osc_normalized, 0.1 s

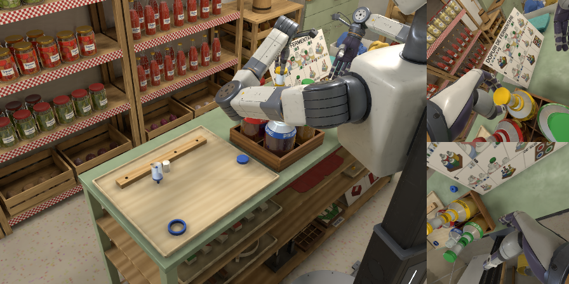R 576 -223 269, -58 75 -33, 37 -13 -92, 96, tips 15 -12 123, 21 106 124, 4 106 125, -13 107 122, -28 104 102. L 611 8 290, -2 -4 -100, -94 34 1, 37, tips 15 -19 124, 24 -72 125, 5 -70 125, -11 -42 56, -22 -42 51. Base. Camera -549 753 963, 74 -30 -61, -37 -93 0

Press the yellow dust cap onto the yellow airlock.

[0.000, 0.000, 0.000, 0.000, 0.000, 0.000, -1.00, 0.000, 0.000, 0.000, 0.000, 0.000, 0.000, 0.000, 0.000, 0.000, 0.000, 0.000, 0.000, 0.000, 0.000, 0.000, 0.000, 0.000, -0.007, 0.000, 0.000, 0.000, 0.52, 0.000, 0.000, 0.000, 0.000, 0.000, 0.000, 0.000, 0.000, 0.000, 0.000, 0.000, 0.000, 0.000, 0.000, 0.000, 0.000, 0.000, 0.000]
